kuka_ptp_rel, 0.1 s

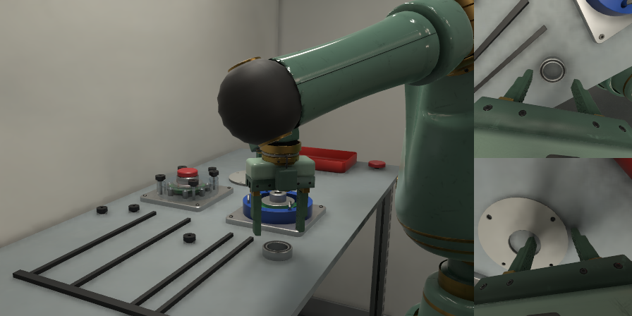R joints 84 38 -99 84 -124 85 -114, 526 -231 833, 0 -1 -100, -68 -73 0, 62. L joints 73 61 -91 137 96 -101 59, 315 229 875, 0 0 -100, -77 -64 0, 68. Torso joints 325. Base. Camera 5 981 1195, 45 -86 -24, -89 -46 0

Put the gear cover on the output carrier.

R: PTP_REL {A1 0.02, A2 0.06, A3 -0.01, A4 0.08, A5 0.01, A6 0.03, A7 0.00}
R: GRIP(21.6)
